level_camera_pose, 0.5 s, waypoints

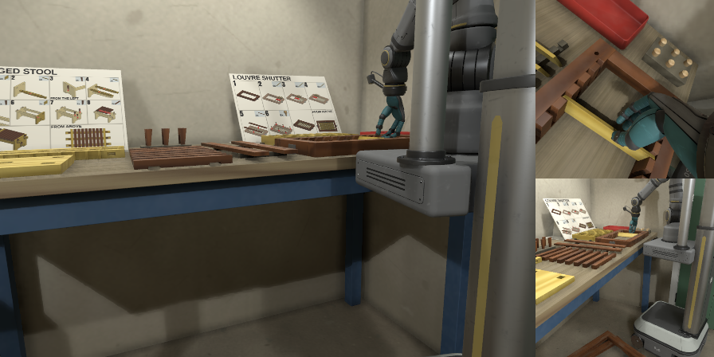R 337 51 1048, -54 84 -2, 81 52 26, 13, tips 13 27 104, 18 53 106, 3 52 105. Base. Camera 893, 0 17 99, 100 2 0
R584513512446584498581552526013t500500500i500500500m500500500 B500500500

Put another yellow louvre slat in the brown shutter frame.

R582505527453588503585544529013
